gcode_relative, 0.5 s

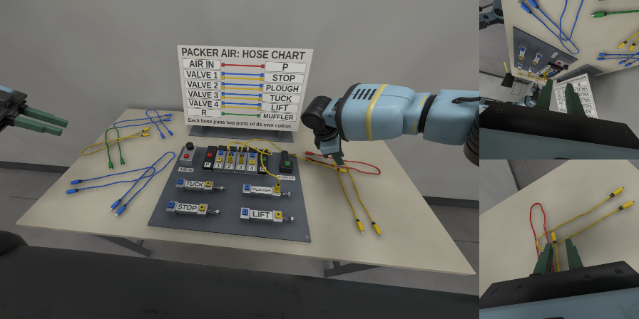R 571 -306 96, -8 -63 -78, -97 24 -9, 25. L 469 516 253, 25 -70 -67, 94 34 0, 25. Base. Head 5 50. Camera 176 7 521, 64 6 -76, 9 -100 0

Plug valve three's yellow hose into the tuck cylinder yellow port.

T1 G91 G1 X15.5 Y-44.1 Z-27.4 A-6.7 B6.3 C4.5 S25.4
